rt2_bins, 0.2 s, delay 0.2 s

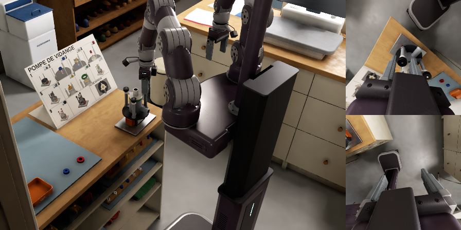R 278 -307 310, 0 0 -100, 0 -100 0, 94. L 429 -16 177, 0 0 -100, -59 80 0, 38. Base. Camera -576 998 1159, 50 -61 -62, -74 -67 6

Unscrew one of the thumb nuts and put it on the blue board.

0 128 128 128 128 128 128 0 128 128 128 128 128 51 152 128 128 128
